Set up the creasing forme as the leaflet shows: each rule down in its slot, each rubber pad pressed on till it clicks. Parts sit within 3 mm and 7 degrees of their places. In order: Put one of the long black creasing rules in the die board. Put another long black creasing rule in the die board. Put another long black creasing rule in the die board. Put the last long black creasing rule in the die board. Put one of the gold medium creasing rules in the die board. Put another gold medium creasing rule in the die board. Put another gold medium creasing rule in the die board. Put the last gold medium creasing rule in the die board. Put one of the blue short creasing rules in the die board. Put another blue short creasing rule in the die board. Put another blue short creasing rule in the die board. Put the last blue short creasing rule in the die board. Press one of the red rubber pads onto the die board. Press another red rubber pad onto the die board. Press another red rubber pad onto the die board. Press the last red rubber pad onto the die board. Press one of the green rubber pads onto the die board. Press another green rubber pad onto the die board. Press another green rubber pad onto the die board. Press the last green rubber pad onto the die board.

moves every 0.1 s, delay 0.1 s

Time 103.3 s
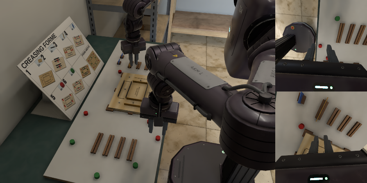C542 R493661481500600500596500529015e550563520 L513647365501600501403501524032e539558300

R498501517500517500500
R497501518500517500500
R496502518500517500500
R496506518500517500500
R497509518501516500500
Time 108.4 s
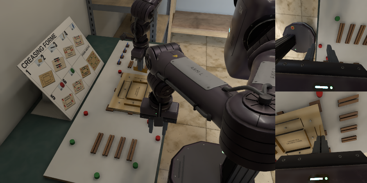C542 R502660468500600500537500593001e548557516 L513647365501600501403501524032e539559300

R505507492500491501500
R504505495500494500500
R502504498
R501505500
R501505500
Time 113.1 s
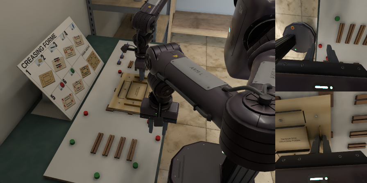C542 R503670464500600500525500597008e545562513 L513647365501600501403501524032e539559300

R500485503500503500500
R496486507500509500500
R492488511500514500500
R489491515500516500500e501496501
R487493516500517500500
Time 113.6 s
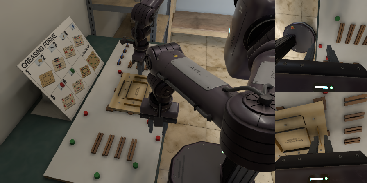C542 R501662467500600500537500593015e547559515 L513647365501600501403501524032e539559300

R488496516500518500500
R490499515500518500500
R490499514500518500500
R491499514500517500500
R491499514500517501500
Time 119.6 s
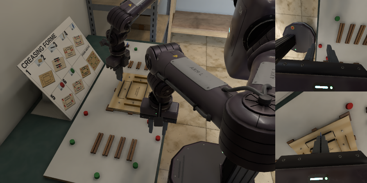C542 R477659449500600500556500583001e535561491 L513647365501600501403501524032e539559300

R504498472500484500500
R504500474500485500500
R504504476500487500500
R505508478500490500500
R504509483500493501500
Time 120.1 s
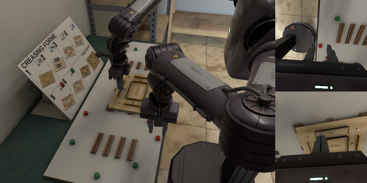C542 R479660434500600500530499595001e533561479 L513647365501600501403501524032e539559300

R503507489499496501500
R502505495499498500500
R501505499
R501505501
R502505501
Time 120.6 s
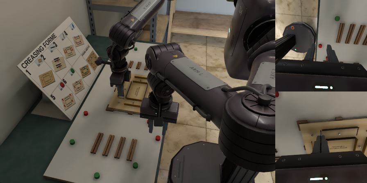C542 R479664430500600500525500597001e532564474 L513647365501600501403501524032e539559300

R502503501
R501502501
R501502501
R502502501
hold
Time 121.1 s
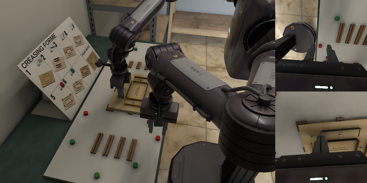C542 R479666430500600500525500597001e532565474 L513647365501600501403501524032e539559300

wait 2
R501500501
hold
R501500501
hold
R502501501
R502502501
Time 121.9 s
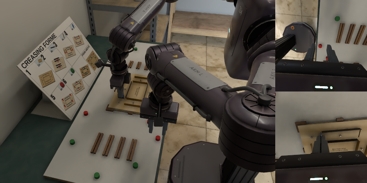C542 R479667430500600500525500597001e532566474 L513647365501600501403501524032e539559300

R502502501
R502501501
hold
hold
hold
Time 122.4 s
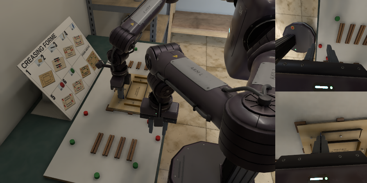C542 R479668430500600500525500597001e532566474 L513647365501600501403501524032e539559300

R502502502
R501503502
R501503502
R501504501
R501504501
R501504501
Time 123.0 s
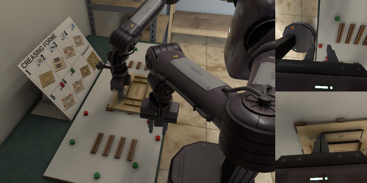C542 R479670430500600500525500597001e532567473 L513647365501600501403501524032e539559300

hold
hold
hold
R501500501501500500514
R502499501500500500508
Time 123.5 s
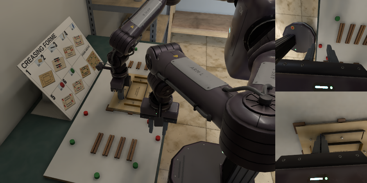C542 R479671430500600500525500597001e532568473 L513647365501600501403501524032e539559300

hold
hold
hold
R501498501
hold
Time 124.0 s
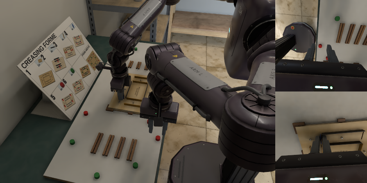C542 R479671430500600500525500597008e532568473 L513647365501600501403501524032e539559300

hold
hold
R502494501
R502489501500500500507
R501486503500501500500
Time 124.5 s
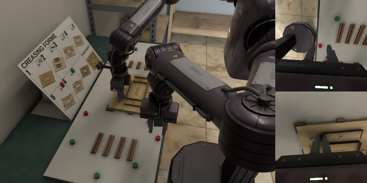C542 R479669430500600500525500597008e532567473 L513647365501600501403501524032e539559300

R502485506500503500500
R501485516500508500500
R501486525500513500500
R501491530500516500500e502495521
R501495532500517500500
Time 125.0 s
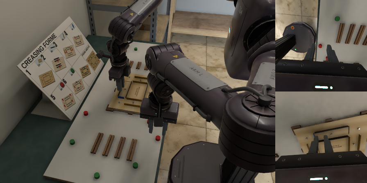C542 R479661438500600500539500592015e533563481 L513647365501600501403501524032e539559300

R501498531500516500500
R501499530500516500500
R500499530500517500500
R500500531500517500500
R501500530500516500500
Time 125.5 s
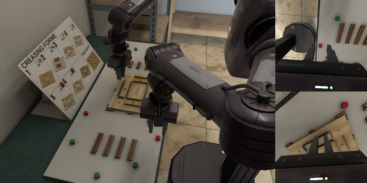C542 R478661455500600500567500574015e535562493 L513647365501600501403501524032e539558300

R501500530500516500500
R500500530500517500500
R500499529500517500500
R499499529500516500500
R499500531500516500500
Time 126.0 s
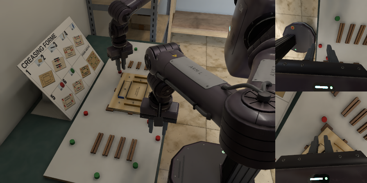C542 R478661472500600500587500549015e539564504 L513647365501600501403501524032e539558300

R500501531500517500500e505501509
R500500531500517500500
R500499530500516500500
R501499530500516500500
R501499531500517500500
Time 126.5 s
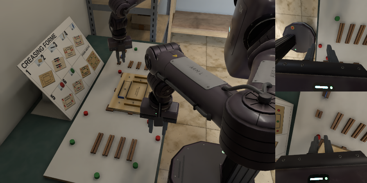C542 R477661489500600500598500519015e543565511 L513647365501600501403501524032e539559300

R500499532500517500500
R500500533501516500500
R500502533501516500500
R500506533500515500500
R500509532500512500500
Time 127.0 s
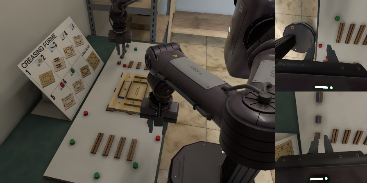C542 R476662507501600500599499487015e546567516 L513647365501600501403501524032e539559300

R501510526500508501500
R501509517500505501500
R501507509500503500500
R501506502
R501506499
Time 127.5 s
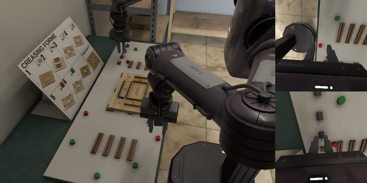C542 R476667517500600500597499475015e547571516 L513647365501600501403501524032e539559300

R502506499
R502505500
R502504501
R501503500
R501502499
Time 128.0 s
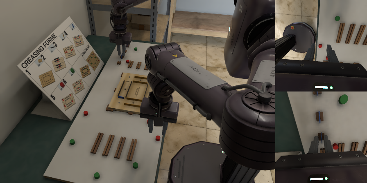C542 R476670517501600500597499475015e546573515 L513647365501600501403501524032e539559300

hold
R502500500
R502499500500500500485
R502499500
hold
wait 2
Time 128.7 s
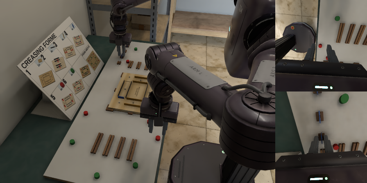C542 R476671517501600500597499475009e546573515 L513647365501600501403501524032e539559300

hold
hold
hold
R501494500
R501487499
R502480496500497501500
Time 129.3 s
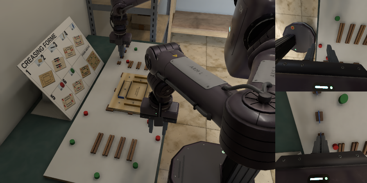C542 R476670517501600500597499475001e546573515 L513647365501600501403501524032e539559300

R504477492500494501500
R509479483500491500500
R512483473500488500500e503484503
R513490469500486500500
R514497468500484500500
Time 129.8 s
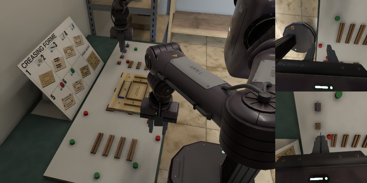C542 R479660509500600500599500489001e549565519 L513647365501600501403501524032e539558300

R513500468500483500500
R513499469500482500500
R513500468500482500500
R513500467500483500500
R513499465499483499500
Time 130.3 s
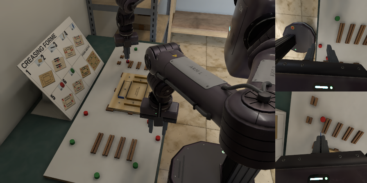C542 R485659491500600501598500522001e549563519 L513647365501600501403501524032e539558300

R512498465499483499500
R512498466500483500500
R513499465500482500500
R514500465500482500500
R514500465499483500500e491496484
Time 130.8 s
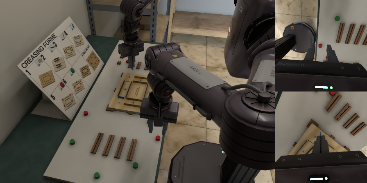C542 R491659471500600500585499553001e545562514 L513647365501600501403501524032e539558300

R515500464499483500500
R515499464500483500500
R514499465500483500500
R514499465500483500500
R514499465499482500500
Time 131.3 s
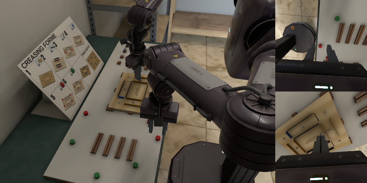C542 R498659450500600500562499578001e540560504 L513647365501600501403501524032e539559300

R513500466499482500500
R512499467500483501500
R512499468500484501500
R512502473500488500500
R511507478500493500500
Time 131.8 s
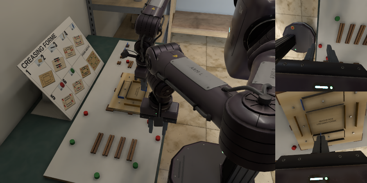C542 R505659431500600500533500594001e535560492 L513647365501600501403501524032e539559300

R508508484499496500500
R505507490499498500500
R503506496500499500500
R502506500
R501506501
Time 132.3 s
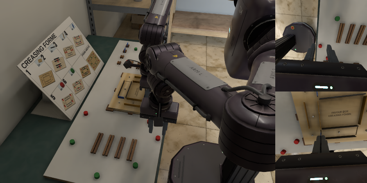C542 R508663422500600500525500597001e533563485 L513647365501600501403501524032e539559300

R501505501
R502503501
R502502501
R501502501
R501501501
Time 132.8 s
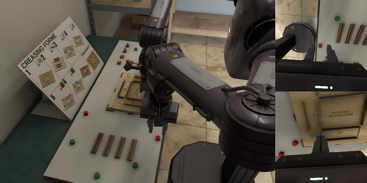C542 R508666423500600500525500597001e533564485 L513647365501600501403501524032e539559300

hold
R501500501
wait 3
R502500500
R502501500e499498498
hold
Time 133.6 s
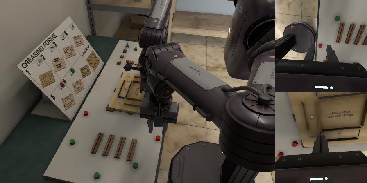C542 R508667423500600500525500597001e533565485 L513647365501600501403501524032e539559300

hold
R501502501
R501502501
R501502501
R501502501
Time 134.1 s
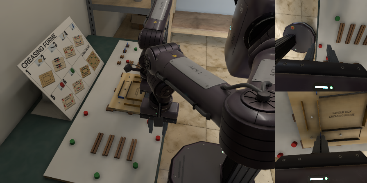C542 R508668423500600500525500597001e533565484 L513647365501600501403501524032e539558300

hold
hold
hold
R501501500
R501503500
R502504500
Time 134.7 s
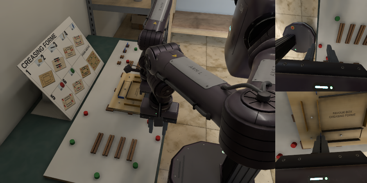C542 R508669423500600500525500597001e533565484 L513647365501600501403501524032e539558300

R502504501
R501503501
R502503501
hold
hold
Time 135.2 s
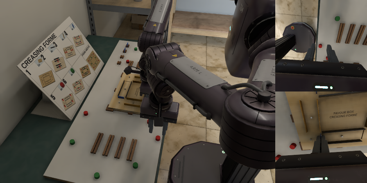C542 R508670422500600500525500597001e533566484 L513647365501600501403501524032e539558300

R502502501500500500514
R502500501500500500508
hold
hold
hold
hold
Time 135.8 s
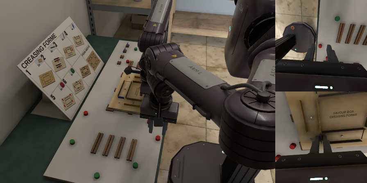C542 R508670422500600500525500597013e533566484 L513647365501600501403501524032e539558300

hold
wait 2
R501494501
R500488501500500500507
R500484503500501500500
R499483508500503500500
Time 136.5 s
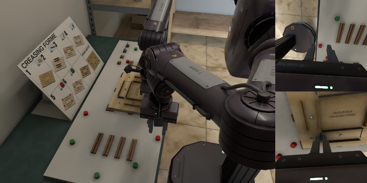C542 R508668423500600500525500597008e533565484 L513647365501600501403501524032e539558300

R496484519500507500500
R493485530500512500500
R492491536500515500500
R492497539500517500500
R492500539500517500500
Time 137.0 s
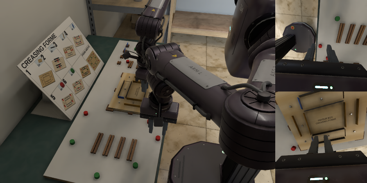C542 R505660435500600500541500591015e536561495 L513647365501600501403501524032e539558300

R491501539500517500500
R490501539500517500500e510499521
R490500539500517500500
R490499540500517500500
R490500542500517500500
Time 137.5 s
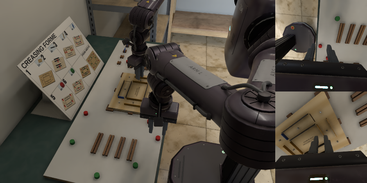C542 R499661456500600500569500572015e542561509 L513647365501600501403501524032e539558300

R490500542500517500500
R490500541500517500500
R490500540501517500500
R490499540501517500500
R490499540500517501500
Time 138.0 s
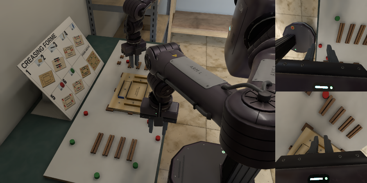C542 R493661479501600500589499546015e549563519 L513647365501600501403501524032e539558300

R490499539500517501500e506500507
R491499539500517500500
R490498539500517500500
R491499539500517500500
R491499539501517500500
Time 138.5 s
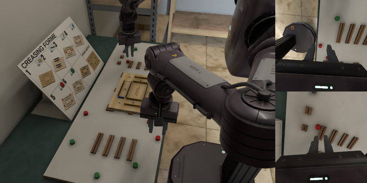C542 R487661502500600500599500514015e553563524 L513647365501600501403501524032e539558300

R491499538501517500500
R491499536500517501500
R492503534500514501500
R493508532500510500500
R495510526500507500500
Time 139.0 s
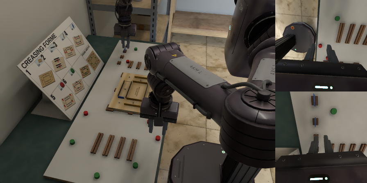C542 R482661523500600500598500482015e553566523 L513647365501600501403501524032e539558300

R497511518501504500500
R499509509
R501507502
R502506500500500501500
R502507500
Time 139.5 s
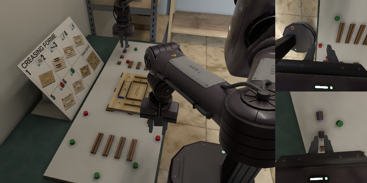C542 R480667532501600500597499475015e549571519 L513647365501600501403501524032e539558300

R502506500
R501504499
R501502499
R502502499
hold
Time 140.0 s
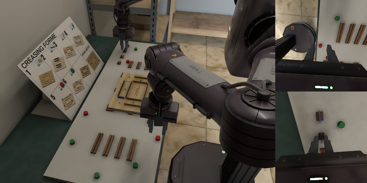C542 R480670532500600500597500475015e549573519 L513647365501600501403501524032e539558300

R502500500
R502500500500500500485
hold
R502499499
hold
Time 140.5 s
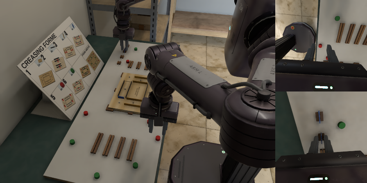C542 R480671532500600500597500475015e549573519 L513647365501600501403501524032e539558300

hold
hold
hold
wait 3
R502499499
hold
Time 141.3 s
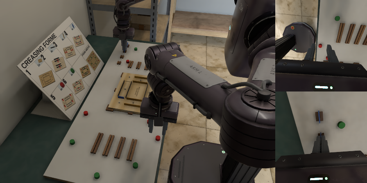C542 R480671532500600500597500475001e549573519 L513647365501600501403501524032e539558300

hold
hold
R502494499 Le500505500
R502488499
R503482498500497500500
R503478494500493500500
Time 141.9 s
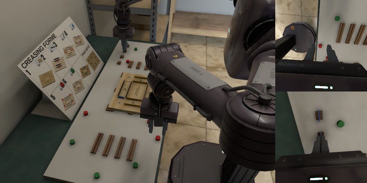C542 R480669531500600500597500475001e550573520 L513647365501600501403501524032e540559300

R503479484500489500500
R504481475500486500500
R504488472500485500500
R504496473500484500500
R504499474500483500500
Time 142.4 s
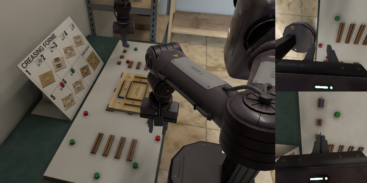C542 R481659521500600500600500497001e552566523 L513647365501600501403501524032e540559300

R504499475500483500500
R504499476500484500500e494494493
R503500476499484500500
R503500475499483500500
R504501476500483500500
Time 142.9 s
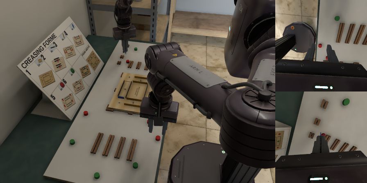C542 R482658507500600500596500529001e551563521 L513646365501600501403501524032e539558300

R503499476500484500500
R503499476500484500500
R503499476500484500500
R504499476500483500500
R504500476500483500500
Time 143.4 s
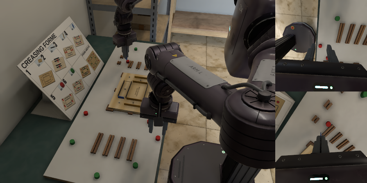C542 R483659493500600500581500558001e548562518 L513647365501600501403501524032e539558300

R504500476500484500500
R504499476500484500500
R504499475499483500500
R504499475499483500500
R504499474500484500500
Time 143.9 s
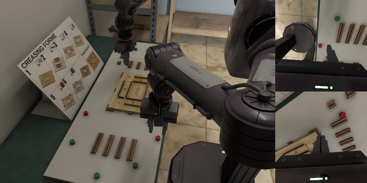C542 R484659479500600500558500581001e545561513 L513647365501600501403501524032e539558300

R504499473500484500500e491495483
R504500473500484500500
R504503475500487500500
R504508478499491501500
R504509484499494501500
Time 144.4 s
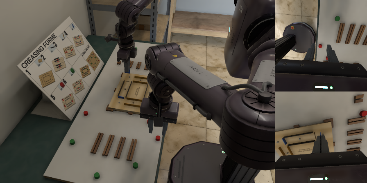C542 R486660464500600501532499595001e540559505 L513647365501600501403501524032e539558300

R504507490500496500500
R502506496
R501506499
R501505500
R502504501
